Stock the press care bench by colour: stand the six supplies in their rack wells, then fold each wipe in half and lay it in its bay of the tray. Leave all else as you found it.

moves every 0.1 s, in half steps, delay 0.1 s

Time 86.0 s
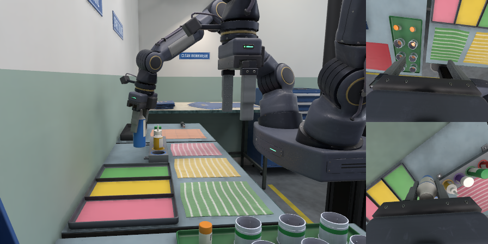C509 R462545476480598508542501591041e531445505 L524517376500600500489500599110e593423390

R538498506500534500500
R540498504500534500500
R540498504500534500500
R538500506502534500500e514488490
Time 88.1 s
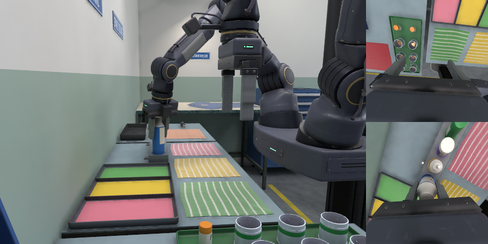C509 R477552478488598516580500559041e536442497 L524517376500600500489500599110e592423390

R502522502
R500518502
R500514502
R502508502
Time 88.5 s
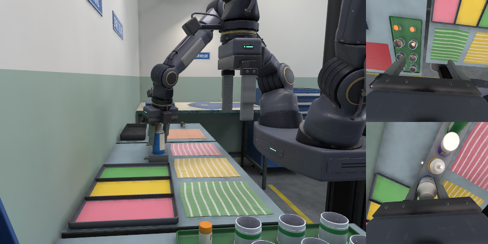C509 R477557478488598516580500559041e534444496 L524517376500600500489500599110e592423390

R502502502
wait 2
R502504502
R502506502500500500514
R502506502500500500510
hold
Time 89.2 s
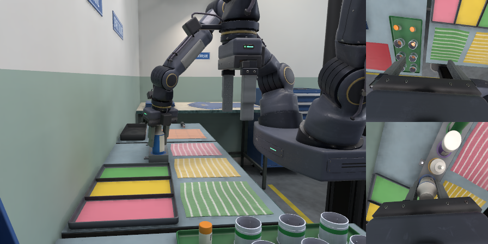C509 R477558478487598517580500559041e533445495 L524517376500600500489500599110e592423390

hold
hold
hold
hold
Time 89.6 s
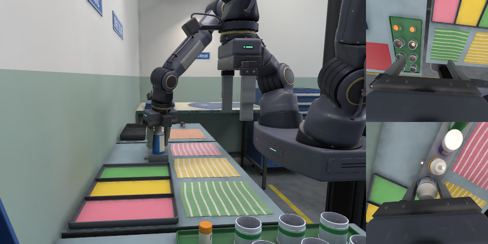C509 R477559478488598517581500559051e533446495 L524517376500600500489500599110e592423390

hold
hold
R502490500
R502482500
R504472502
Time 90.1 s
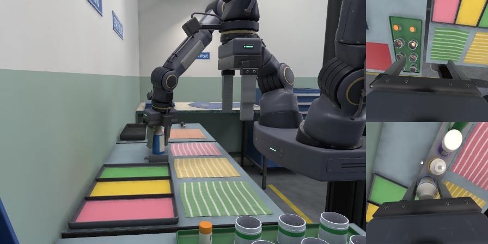C509 R477558478487598517581500559051e533445495 L524517376500600500489500599110e592423390

R504464504
R502454502
R502446502
R502442500
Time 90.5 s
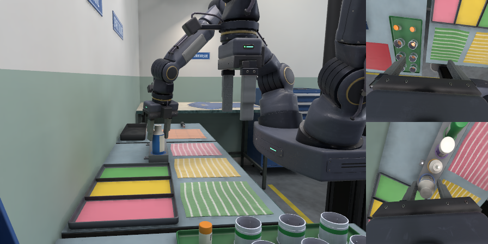C509 R477551478487598517581500559051e536441497 L524517376500600500489500599110e592423390

R502442502
R502448502
R502456502
R502468502
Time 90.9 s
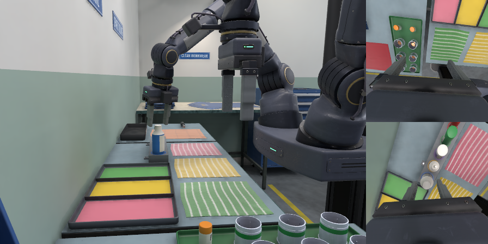C509 R478539478487598516581501559051e541436501 L524517376500600500489500599110e592423390

R502476502
R502488500
hold
hold
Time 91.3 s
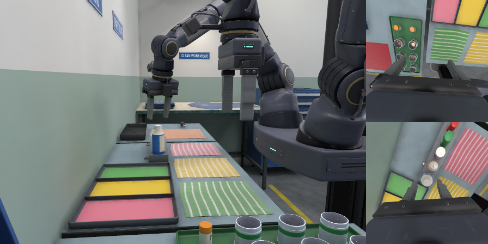C509 R478534478487598516580500559051e543435502 L524517376500600500489500599110e592423390

hold
B498503496
B491510483
R504498502 B482520466
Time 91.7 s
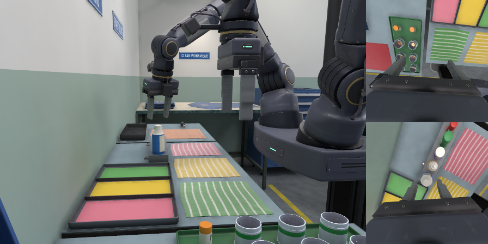C509 R478534479488598517581500559051e543435502 L523517376500600500490500600110e592423390

B475529452
B470536441
B467540435
B467540434
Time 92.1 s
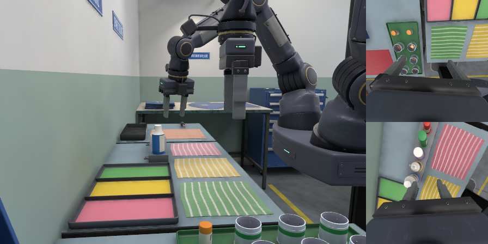C509 R494534487490598518589500546051e559435500 L523517378500600500506500600110e593423382

B470536441
B475529452
B482520466
B492509484
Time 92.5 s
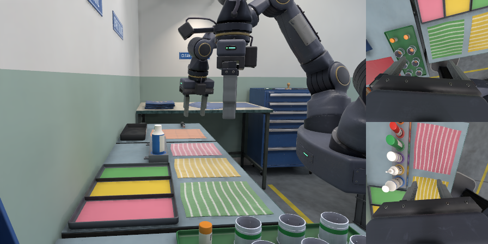C509 R511534492493598520595500531051e578435494 L522517380500600500522500598110e591423372

hold
hold
hold
hold
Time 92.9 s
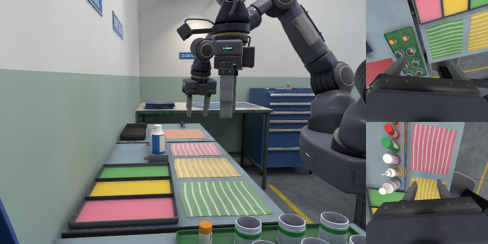C509 R512534493494598520596500529051e581435493 L521517381500600500523500597110e591423371

hold
hold
hold
R506500494500496500500 L500502504
R510502486500490502500 L498506508500498502493
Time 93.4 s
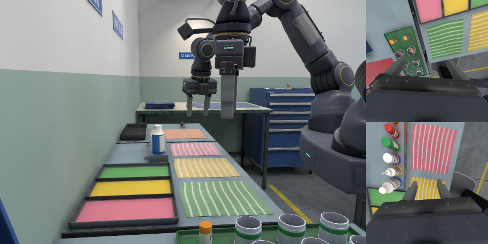C509 R512534493494598520596500529051e581435493 L522517380500600500523500597110e591423371

R514506478502484502500 L494510512500496502500
R518508474502480502500 L490512516500494504486
R522510464502474502500 L486518520500492504500
R526512460502468504500 L486522524500492504481
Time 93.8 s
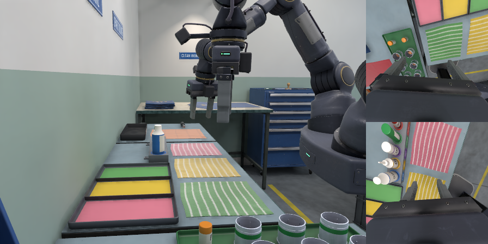C509 R515535487490597520591501541051e583434492 L519520383498600500520500598102e589423372

R526514456502468504500 L484522524500492506500
R526514456502468504500 L482522524502492506493
R526514456504468504500 L482524524502492504500
R528512456504466504500 L482524524500492504493
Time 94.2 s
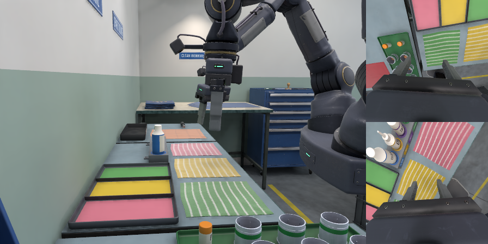C509 R520539478483597518578502562051e586431489 L515525388495600501513500599083e584424374

R528512454502468504500 L482522524500492506500
R528512454502468504500 L484522524500492506493
R526514456502468502500 L484520522500492506500
R526514456502468502500 L484520522500492506494
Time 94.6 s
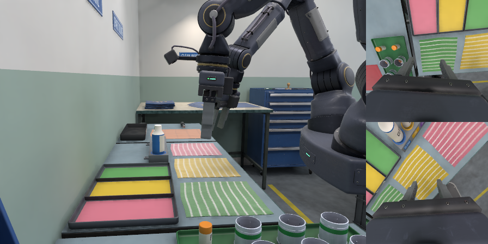C509 R526542468476596516561503579051e589430485 L511531393492600500507501600069e578425378

R528516454502466504500 L482522522500492504500
R528516452502466504495 L484522522502492504495
R529516446502468504500 L488524522502492504500
R527518442502468504500 L492528520500492504495
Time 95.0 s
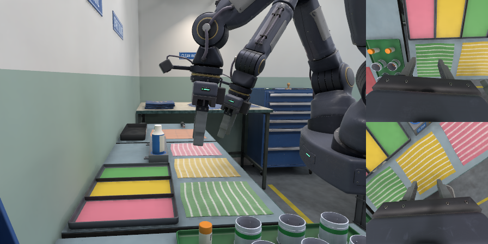C509 R531545458470595511539502592051e591430481 L507536397489599500501500600058e573427381

R525520440502470502500 L492528520500494504500
R523522436502472502500 L490530520500494504500
R523522434502474502500 L492530518500494504500
R521518436502476502500 L496532516500496504493
